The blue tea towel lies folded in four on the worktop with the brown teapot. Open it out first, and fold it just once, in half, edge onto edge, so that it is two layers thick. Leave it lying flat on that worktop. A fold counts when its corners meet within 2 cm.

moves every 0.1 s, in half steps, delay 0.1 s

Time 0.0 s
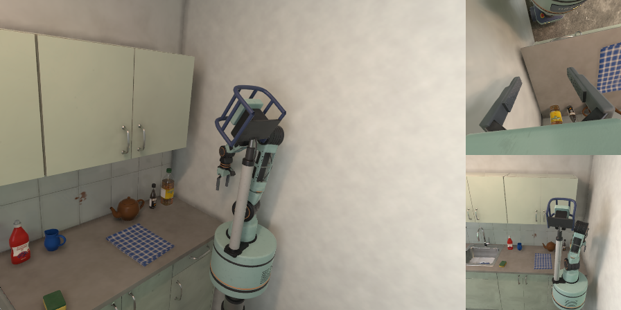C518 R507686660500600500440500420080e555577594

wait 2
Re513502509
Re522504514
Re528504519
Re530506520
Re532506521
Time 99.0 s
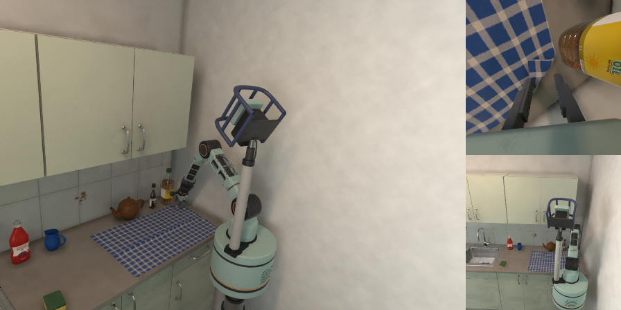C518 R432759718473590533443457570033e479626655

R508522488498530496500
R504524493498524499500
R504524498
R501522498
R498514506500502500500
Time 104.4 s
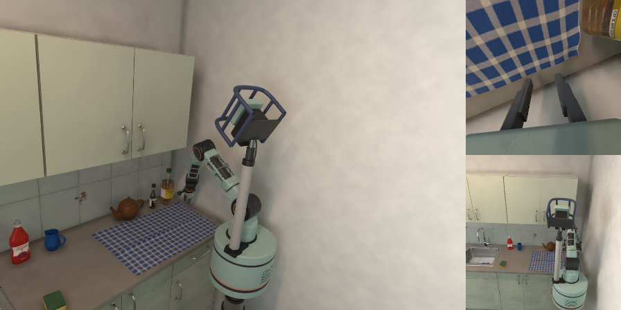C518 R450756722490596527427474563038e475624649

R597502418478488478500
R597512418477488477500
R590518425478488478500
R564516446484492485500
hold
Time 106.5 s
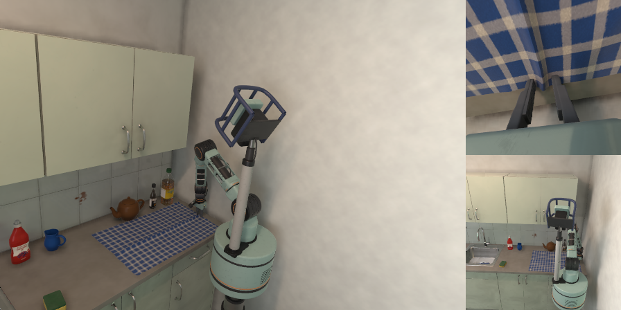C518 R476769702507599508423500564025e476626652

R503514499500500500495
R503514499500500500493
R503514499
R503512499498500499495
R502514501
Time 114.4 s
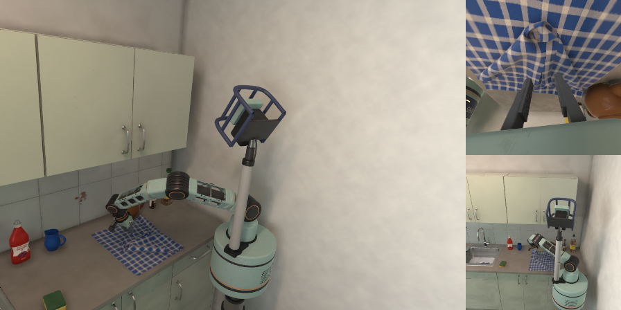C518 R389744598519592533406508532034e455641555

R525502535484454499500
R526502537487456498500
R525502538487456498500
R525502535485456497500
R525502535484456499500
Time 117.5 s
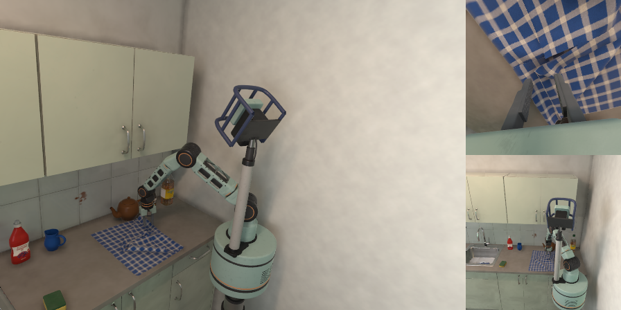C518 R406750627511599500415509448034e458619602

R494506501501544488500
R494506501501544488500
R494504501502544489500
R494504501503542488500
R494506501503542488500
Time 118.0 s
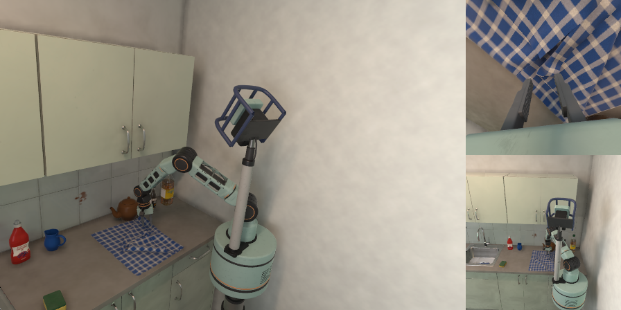C518 R405751627520598495404518481034e454626599

R494506501502544487500
R494506501501544488500
R494506501501544488500
R494506501502544489500
R494506498502544489500
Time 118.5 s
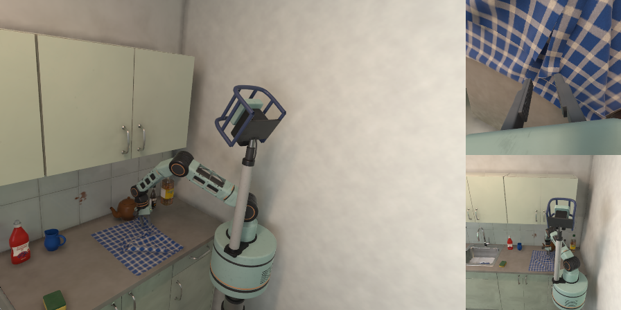C518 R404752628525596490404526509034e451631599

R496508499502544489500
R496506499501542488500
R494508501502542487500e487532501
R496508499502542487500
R497508498503544488500
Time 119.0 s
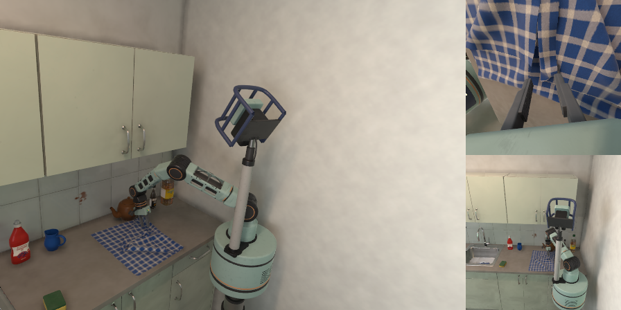C518 R402754627529594482414534539034e448637600

R498506499501536491500
R500502500501522496500
hold
hold
hold
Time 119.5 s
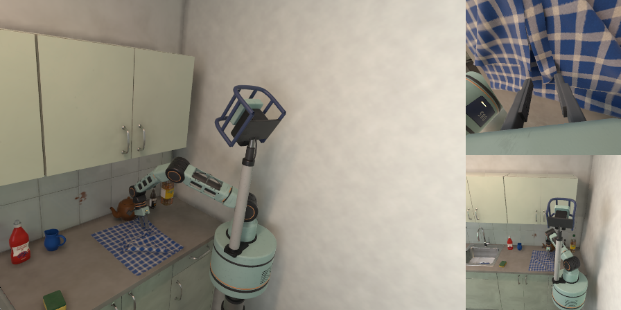C518 R402755627530593477425538555034e447641601

hold
R498516503502490501497
R497532505502482504500
R495540504504480505500
R497536501502484504500
R500530500502490504500
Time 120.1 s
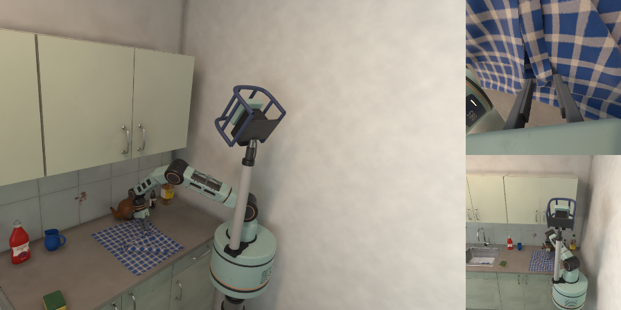C518 R401760628530593481420536549031e446644601

R503524499
R508516496
R513506492
R519500489
R519498489500500500493
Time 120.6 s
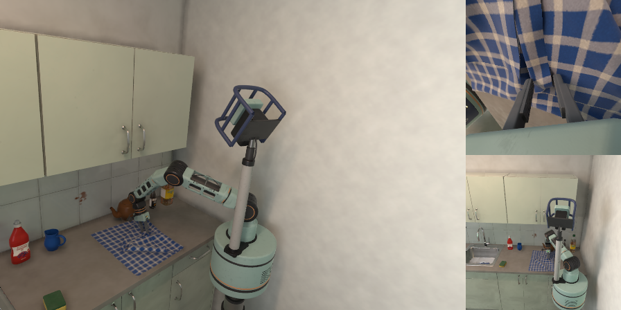C518 R403764627530594483418534546031e445646600

R514500493
R508504496500500500485
R497506501
R493510503500500500490
R492510504500500500490
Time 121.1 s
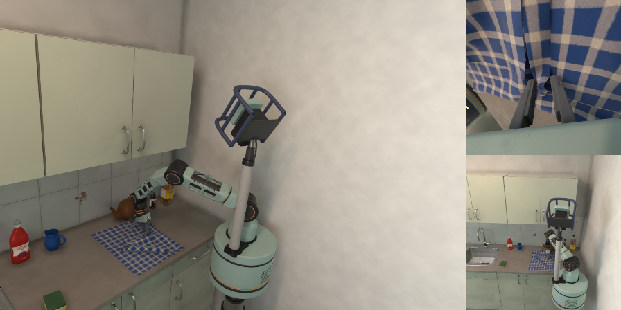C518 R405765626530594483418534546016e445644599

R492510504500500500492
R492510504500500500490
R492512504500500500490
R495510504500500500490
R498506503500500500493
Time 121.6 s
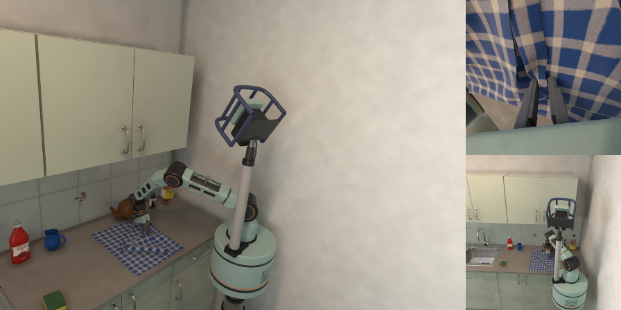C518 R403767627530594483418534546014e444647600

R500500500500500500493
R500500500500500500493
R500500500500500500494
R500500500500500500495
R502498501500500500495
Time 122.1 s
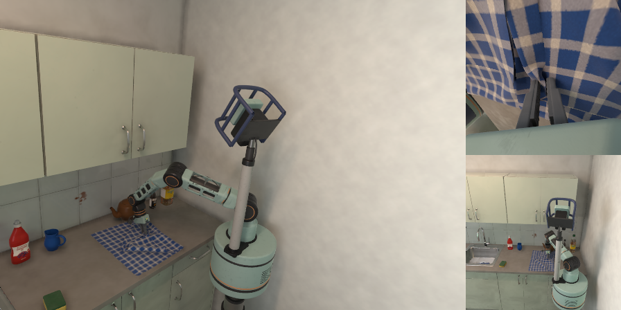C518 R402768627530594483418535546010e444648601

R502498501500500500495
hold
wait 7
R489476498502496501500
R479454496502490504500
R468436493507480507500
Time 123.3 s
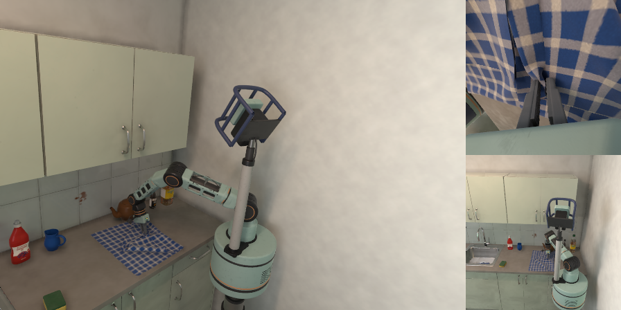C518 R402766627530594483418534546009e444648600

R466436494511472509500
R473454494509476508500
hold
R496492499
hold
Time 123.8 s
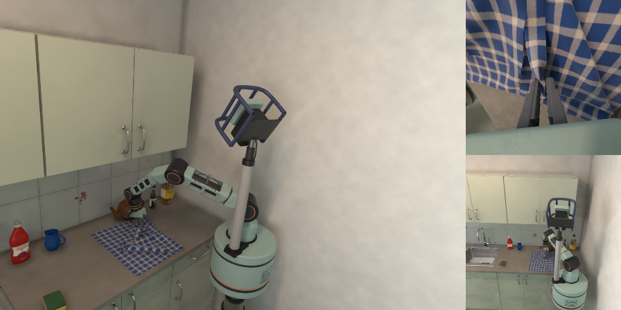C518 R396756626527596492410528535009e446641596

hold
hold
R484480499504486505500
R464462496509472508500
R449448490513462513500
R441448487516460513500
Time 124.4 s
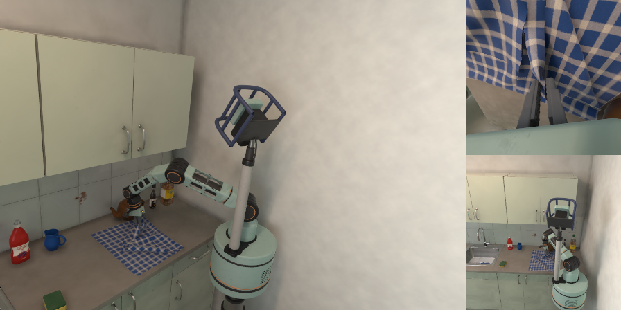C518 R393753626524597497407524527009e447640594

R436454489514460514500
R433460489514458514500
R429466487514458514500
R425472486514458514500
R422480484514460514500
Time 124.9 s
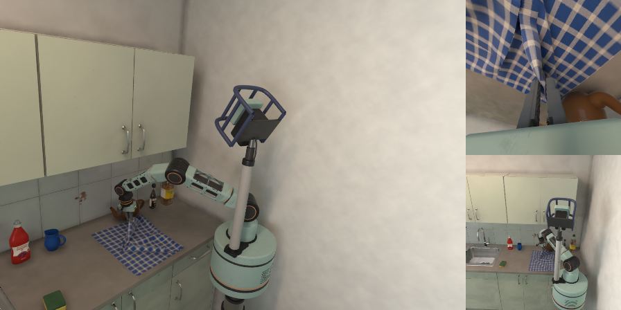C518 R379744624512598513401513499009e448637588

R422488484514460514500
R422496484514460514500
R420502483514458514500
R420510483514458514500
R422518484514458514500
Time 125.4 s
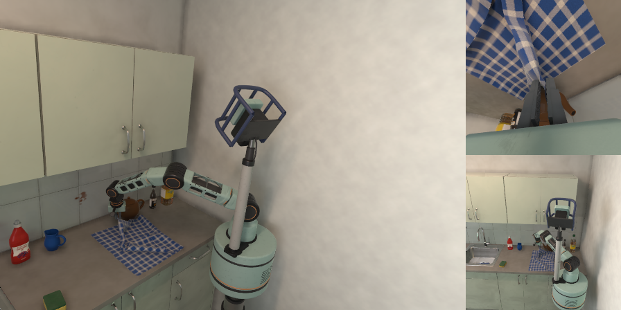C518 R362742620497597525405505471009e447642584

R424524484513460516500
R426530485513460516500
R431538485513460516500
R435542486514458514500
R439550486514458514500
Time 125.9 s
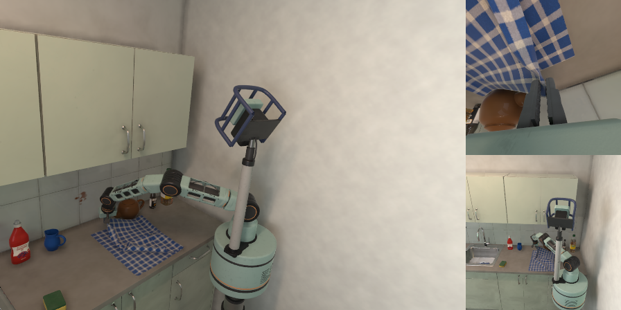C518 R346748617478593531417499444009e444652582

R444554487514458514500
R448560487513462516500
R452564490511468512500
R462562492506480509500
R473556494504490505500
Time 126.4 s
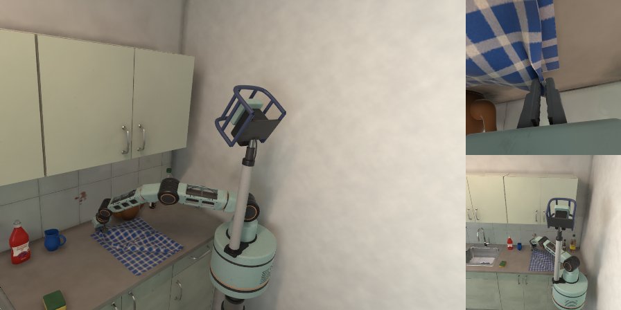C518 R334762614461586531437499423009e441667583

R483538496
hold
hold
hold
hold
hold
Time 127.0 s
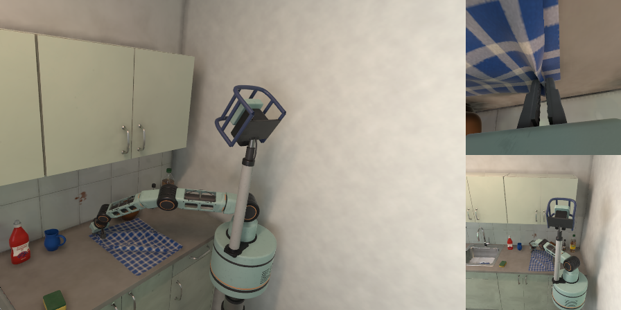C518 R332767614459586531438499422009e440673584

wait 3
R503496499500500500515
R504494498
R505490496
R502490494
R489486483
R477482473
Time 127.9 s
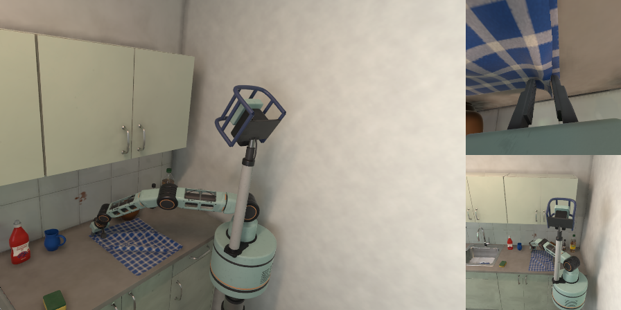C518 R332766613459586531438499422024e440671583

R474466471
R480452480
R489438491
R496436495
R499456497
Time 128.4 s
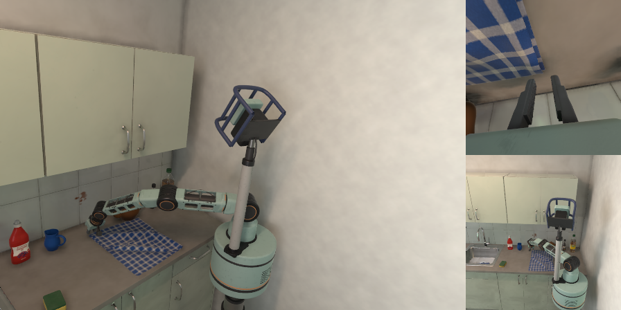C518 R328758609459586531438499422024e440672583

hold
hold
hold
R539484499494500494500
R579472500490500486503
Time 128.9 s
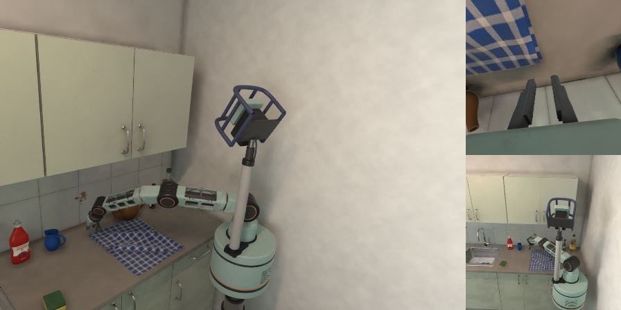C518 R328753609459586531438499422024e441668582

R615466500486498481500
R632474503485498478505
R636484508484498477500e540376512
R639488515484498477507e539390524
R638488519484498477500e541402536
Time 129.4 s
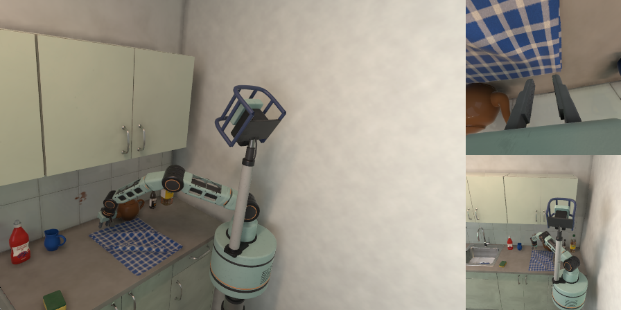C518 R349748609469592523439499421029e447642582

R637490525485498476500
R635492532485498476500
R635494534484498477503
R633498538484498477500
R631500541484500477500
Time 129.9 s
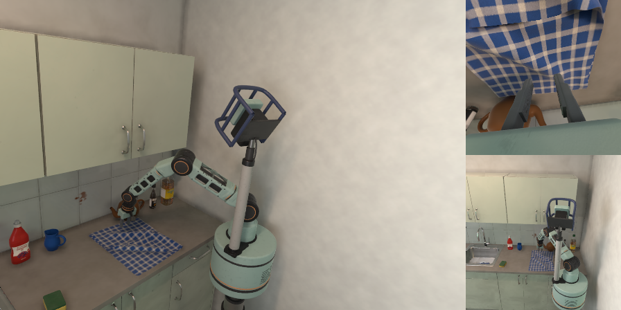C518 R380746615485598511440500420034e457621593

R628508546484500477500
R621512549484498477500
R590510538489498483500
R549506520
R516502505498500496500
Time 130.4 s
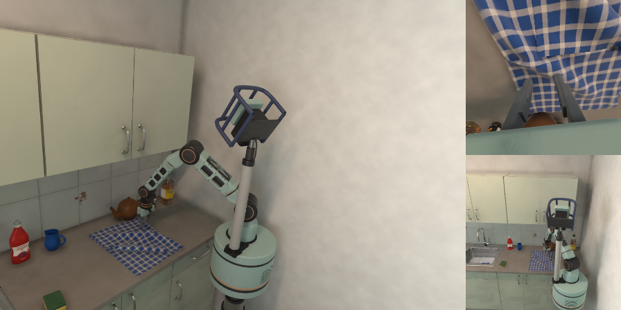C518 R404748624499600501441500420034e462615605

hold
hold
hold
R531504475490500508500
R559508450477500516500
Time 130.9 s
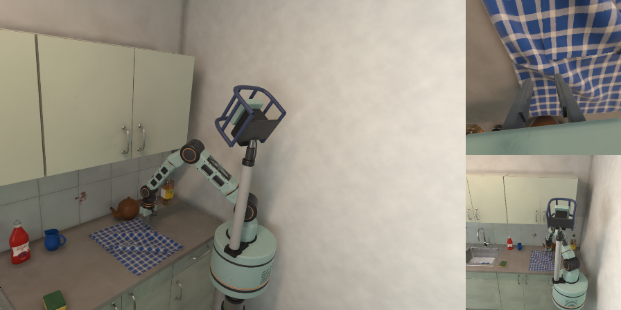C518 R405748625500600500440500420034e462615606

R585512434467500524500
R590512430466500526500
R584518431466500526500e560490631
R579522435467500524500e557512643
R560516453475500520500
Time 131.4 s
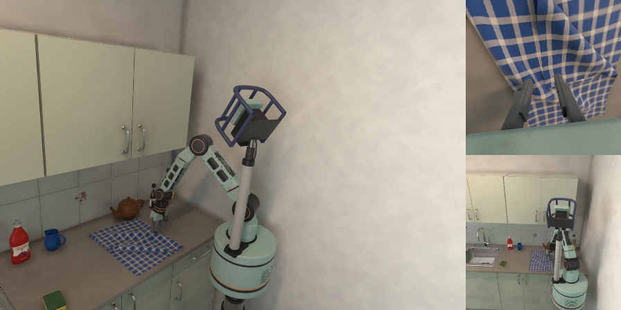C518 R420751612486597481442476422034e472609623

hold
hold
R501500496497500501500
hold
R502500501
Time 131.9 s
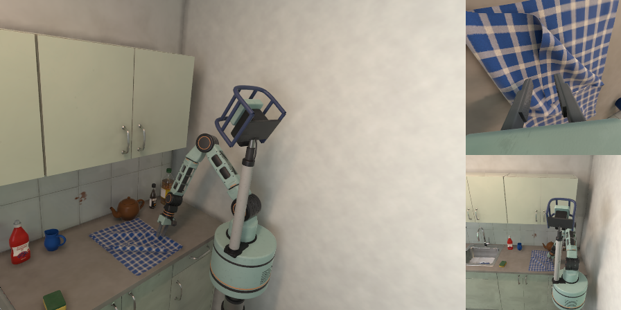C518 R427753606478593470445463425034e478612638

hold
R501500498
R509512482492500504500
R518528462483500511497
R521540454480500516500
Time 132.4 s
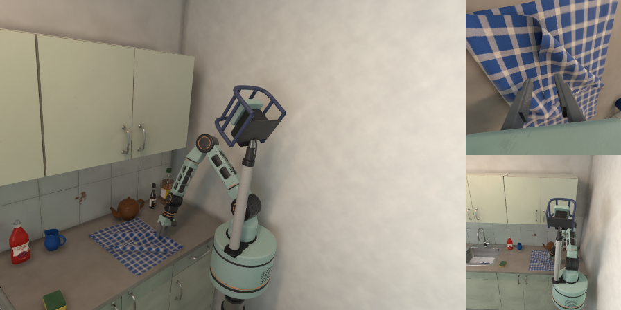C518 R428754605477592468445461426034e479612640

R515542462484500513500
R509538475489500509500
R504534486
R498524489
R488512482
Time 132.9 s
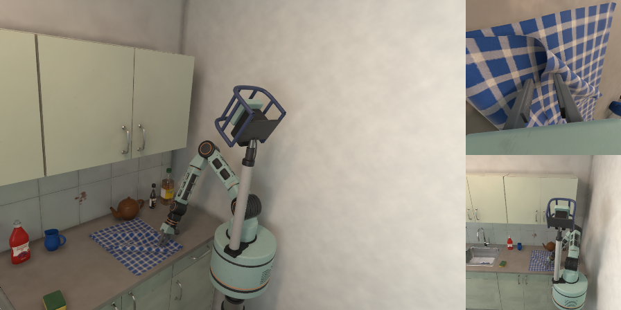C518 R431763599470587460448450430031e481629660

R479504477
R475500476
R473500490
R472498503
R471500515
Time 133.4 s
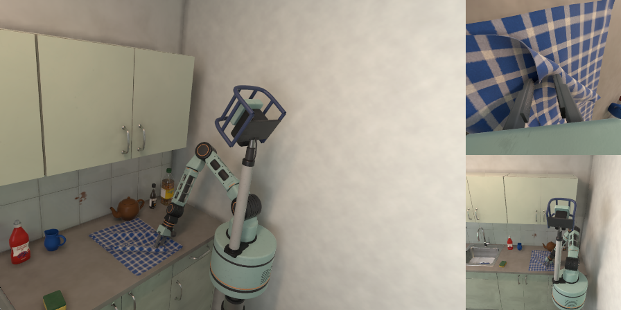C518 R426764595470587460448450430031e477632658

R472498520
R473498523
R473498523
R473500526
R473500526
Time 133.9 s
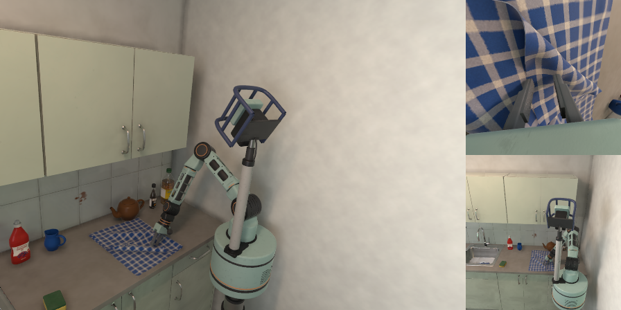C518 R420764599470587460448450430031e475631655

R472498525
R473496526
R475496524
R475496524
R475494524
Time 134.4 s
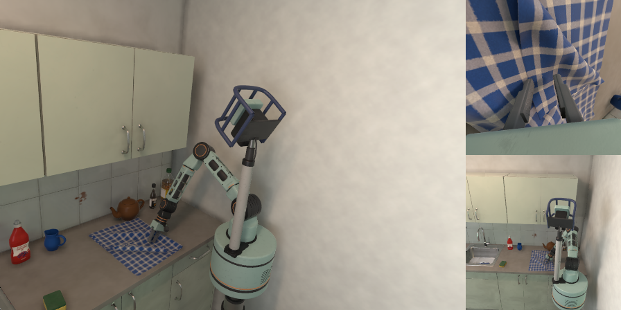C518 R414763605470587460448450430031e474630654

R473492526
R475490524
R474490521
R480492516
hold
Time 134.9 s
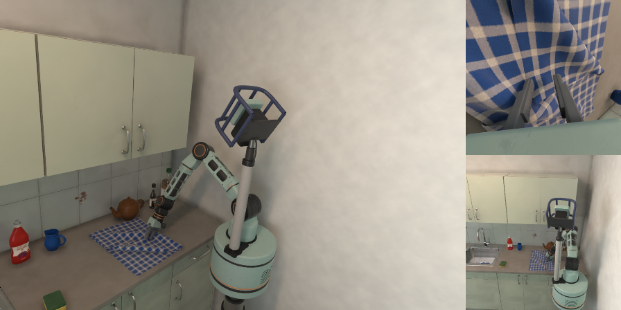C518 R409762610470587460448450430031e473629652

hold
hold
R525486488504500498500
R551476474508500496500
R577472460509500494500
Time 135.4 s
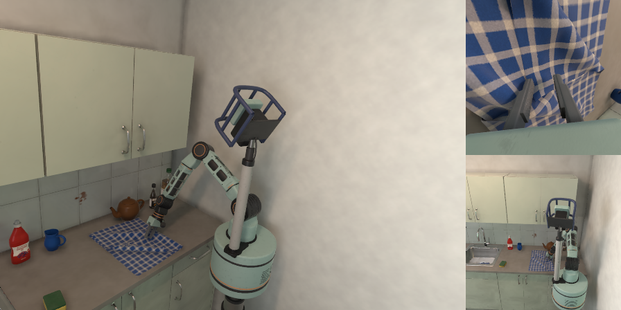C518 R410761610471587460448451430031e473629651

R586482454510500492500
R587496455510500492500
R584504457510500492500
R561506469
hold
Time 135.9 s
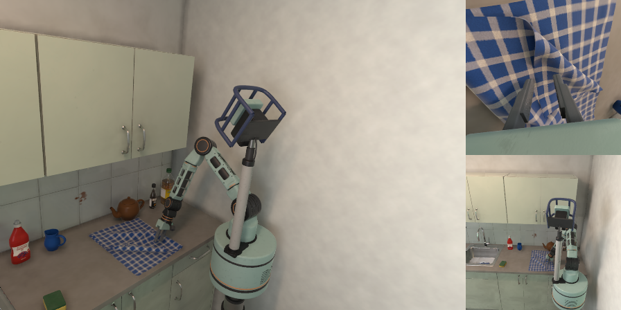C518 R427758600475591467446459427031e476619645

hold
hold
hold
R501514498
R501528498
R501534498
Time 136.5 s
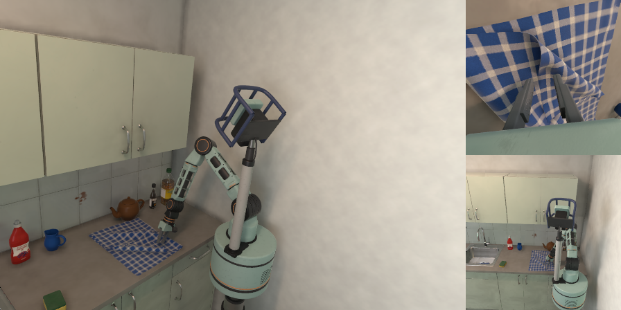C518 R429760599476592468445460427031e475620645

R499528497
R496518492
R490508486
R486502481
R486500481500500500493
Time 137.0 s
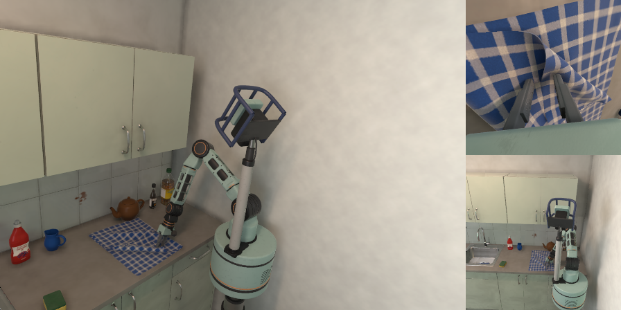C518 R429765598476592468445460427031e473624647

R492502487
R498504496500500500485
R503506502
R504508505500500500480
R506510506
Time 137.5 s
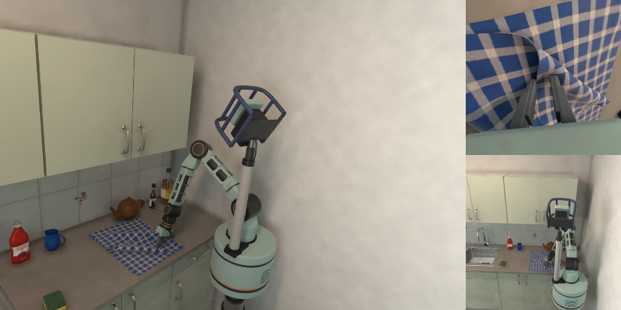C518 R427766596476592468445460427012e471626645

R506510506500500500491
R506512506
R506512506
R504510505
hold
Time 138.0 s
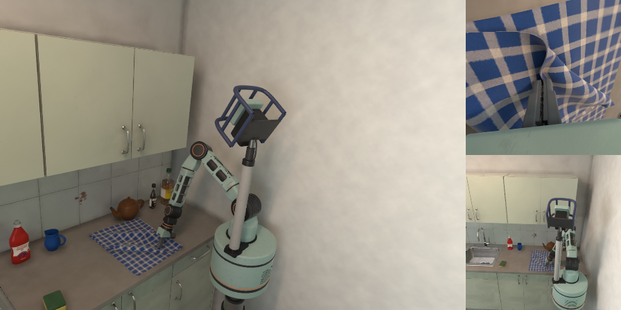C518 R428768597476592467445460427001e471628647

hold
hold
R503476495506494499500
R506452487509486497500
R509432475515476495500
